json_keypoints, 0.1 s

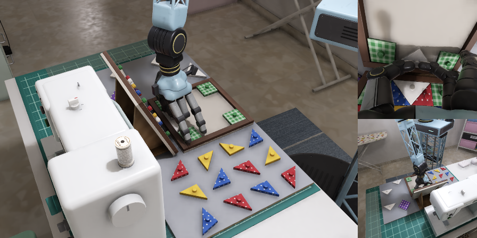R 505 311 45, -7 3 -100, -94 33 8, 6, tips 0 -17 157, 30 108 169, 0 12 160, -30 109 169. Camera 7 1019 863, 41 -60 -69, -84 -55 -2
{"arm": {"points": [513.9, 308.3, 164.7, 517.4, 307.1, 44.0, 493.2, 315.6, 46.0], "thumb": [0.0, -17.1, 157.4], "index": [30.3, 107.9, 169.1], "middle": [0.0, 12.0, 160.2], "ring": [-30.3, 109.2, 168.8]}}

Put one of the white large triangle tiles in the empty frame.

{"arm": {"points": [513.4, 308.5, 163.4, 514.4, 308.3, 43.0, 495.6, 315.0, 44.5], "thumb": [0.0, -15.5, 156.8], "index": [30.3, 108.0, 169.0], "middle": [0.0, 9.4, 159.0], "ring": [-30.3, 107.9, 169.1]}}
